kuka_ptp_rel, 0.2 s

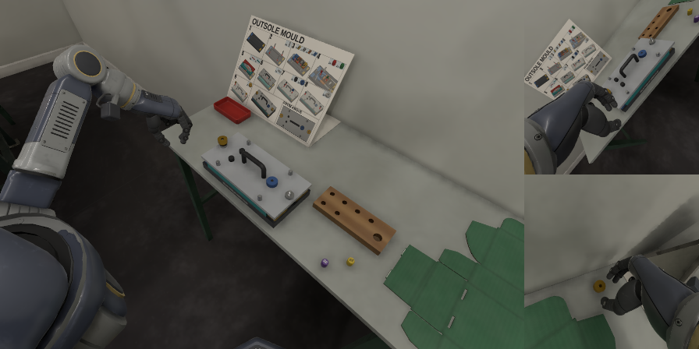R joints 65 82 -106 40 59 -51 73, 515 -706 49, 7 -3 -100, 21 -98 5, 38, tips 15 20 124, 24 74 126, 6 73 125, -10 40 66, -21 40 59. L joints 72 64 -55 79 84 -91 -47, 486 400 164, 0 0 -100, -71 71 0, 24, tips 15 -27 125, 23 -66 125, 7 -66 125, -10 -40 66, -21 -39 59. Torso joints 572. Base. Camera 106 26 609, 60 22 -77, 34 -94 0

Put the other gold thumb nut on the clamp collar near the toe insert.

R: PTP_REL {A1 -2.64, A2 -1.50, A3 0.69, A4 -4.90, A5 0.52, A6 1.37, A7 -1.93}
R: GRIP(38.7)
L: PTP_REL {A1 -0.05, A2 0.01, A3 -0.01, A4 -0.06, A5 -0.01, A6 0.02, A7 -0.01}
L: GRIP(23.9)
